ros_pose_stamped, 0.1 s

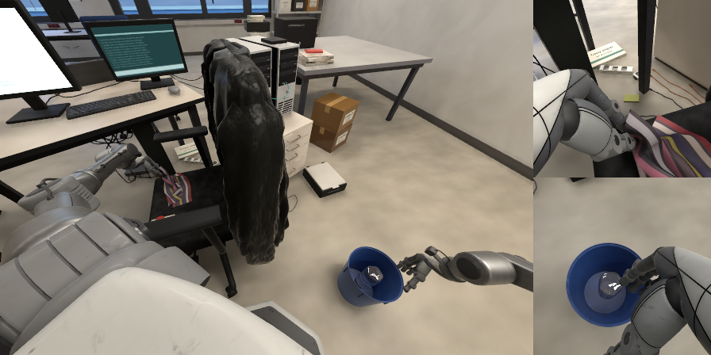R 540 -272 477, -44 27 -86, 88 -7 -47, 91, tips 10 -3 134, 25 105 136, 7 105 136, -11 105 132. L 392 874 525, 27 -35 -89, -60 -79 13, 0, tips 17 -41 135, 25 -55 136, 6 -54 136, -11 -52 132. Camera 122 44 1178, 59 37 -72, 53 -85 0
right_pose: {position: {x: 0.5399, y: -0.2718, z: 0.4775}, orientation: {x: -0.728, y: -0.632, z: 0.081, w: 0.253}}
right_gripper: {position: 0.0910}
right_thumb: {thumb_x: 0.0099, thumb_y: -0.0025, thumb_z: 0.1340}
right_index: {index_x: 0.0249, index_y: 0.1048, index_z: 0.1356}
right_middle: {middle_x: 0.0067, middle_y: 0.1046, middle_z: 0.1356}
right_ring: {ring_x: -0.0113, ring_y: 0.1050, ring_z: 0.1315}
left_pose: {position: {x: 0.3923, y: 0.8745, z: 0.5248}, orientation: {x: 0.927, y: -0.297, z: 0.189, w: 0.131}}
left_gripper: {position: 0.0000}
left_thumb: {thumb_x: 0.0169, thumb_y: -0.0414, thumb_z: 0.1352}
left_index: {index_x: 0.0255, index_y: -0.0549, index_z: 0.1360}
left_middle: {middle_x: 0.0057, middle_y: -0.0539, middle_z: 0.1358}
left_ring: {ring_x: -0.0113, ring_y: -0.0515, ring_z: 0.1316}

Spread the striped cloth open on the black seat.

right_gripper: {position: 0.0914}
right_thumb: {thumb_x: 0.0095, thumb_y: -0.0025, thumb_z: 0.1340}
right_index: {index_x: 0.0253, index_y: 0.1050, index_z: 0.1356}
right_middle: {middle_x: 0.0067, middle_y: 0.1045, middle_z: 0.1356}
right_ring: {ring_x: -0.0113, ring_y: 0.1047, ring_z: 0.1314}
left_pose: {position: {x: 0.3945, y: 0.8716, z: 0.5246}, orientation: {x: 0.913, y: -0.358, z: 0.160, w: 0.114}}
left_thumb: {thumb_x: 0.0195, thumb_y: -0.0630, thumb_z: 0.1276}
left_index: {index_x: 0.0224, index_y: -0.0424, index_z: 0.1311}
left_middle: {middle_x: 0.0060, middle_y: -0.0474, middle_z: 0.1329}
left_ring: {ring_x: -0.0113, ring_y: -0.0523, ring_z: 0.1316}
